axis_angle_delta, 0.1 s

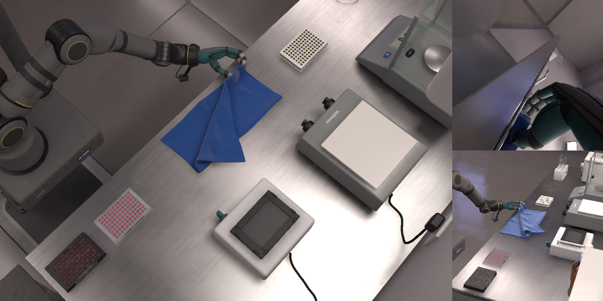R 333 568 926, 100 0 2, 0 100 0, 34, tips 13 16 104, 17 62 105, 3 63 105. Camera 862 -77 2295, -26 30 -92, 74 67 1

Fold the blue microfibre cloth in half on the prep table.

position: -0.7 0.0 -0.1; rotation: -0.04 0.95 -0.31 1.7; gripper: 3.4; thumb: 0.0 -0.1 0.0; index: 0.0 0.0 0.0; middle: 0.0 0.0 0.0
